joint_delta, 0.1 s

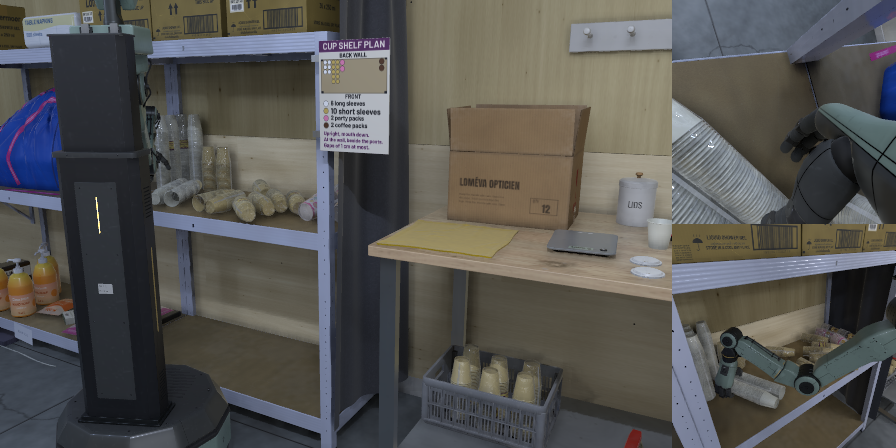R joints -18 41 84 5 -111 -81, 690 180 945, 28 -47 -84, -4 86 -50, 79, tips 14 5 148, 27 104 150, 5 102 150, -16 100 145. Torso joints 604. Base. Camera -1814 -900 1326, 97 11 -23, 11 -99 -1

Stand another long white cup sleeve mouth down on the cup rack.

R513488485503525486499t506502502i500501501m500502500r500505500 B500500500
